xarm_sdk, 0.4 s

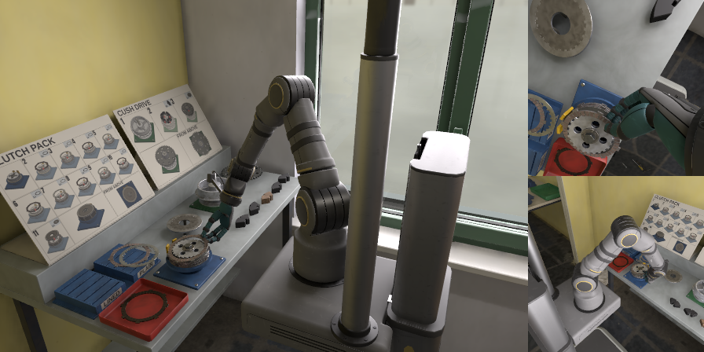R 423 -62 80, 36 84 -41, -16 -38 -91, 6, tips 12 30 104, 19 48 106, 6 48 106. Base. Camera -182 780 744, 40 -81 -42, -90 -43 -2
arm.set_servo_cartesian([422.8, -61.5, 79.9, -114.3, -0.3, -23.4])
arm.set_gripper_position(60)
arm.move_thumb(12.1, 29.7, 104.3)
arm.move_index(18.9, 47.9, 105.7)
arm.move_middle(5.8, 47.9, 105.8)
base.move(0.0, 0.0, 0.0)

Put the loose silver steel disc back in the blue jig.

arm.set_servo_cartesian([414.4, -79.3, 86.2, -125.5, -0.2, -23.2])
arm.set_gripper_position(85)
arm.move_thumb(12.1, 30.2, 103.8)
arm.move_index(19.0, 49.8, 105.7)
arm.move_middle(5.8, 50.7, 105.8)
